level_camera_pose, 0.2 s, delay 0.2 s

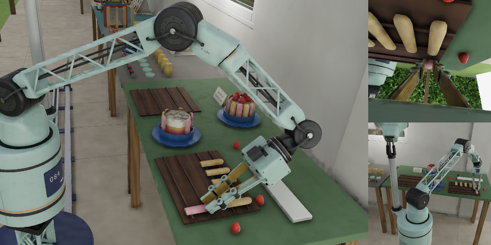R 132 704 820, -75 62 -25, 32 0 -95, 25. Base. Camera 743, 3 47 88, 100 -7 0
R533676455425562475532500405025 B500500500

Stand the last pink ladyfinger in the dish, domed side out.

R533672455425562476532501405022
